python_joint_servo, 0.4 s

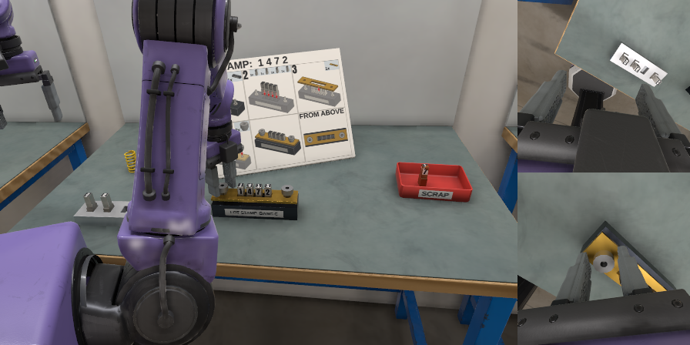R joints 162 13 -12 108 7 -61 157, 463 -362 67, 0 1 -100, 51 -86 0, 37. L joints 138 -14 33 41 28 -119 72, 557 -6 249, 0 0 -100, 0 -100 0, 94. Torso joints 633. Camera -242 -290 519, 84 -19 -52, -25 -97 -5
right.servo_j([2.829, 0.221, -0.202, 1.883, 0.114, -1.065, 2.737])
right.gripper.move(0.037)
left.servo_j([2.412, -0.240, 0.569, 0.711, 0.497, -2.085, 1.261])
left.gripper.move(0.094)
torso.move(0.633)

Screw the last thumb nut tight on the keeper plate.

right.servo_j([2.852, 0.355, -0.127, 1.880, -0.061, -1.112, 2.303])
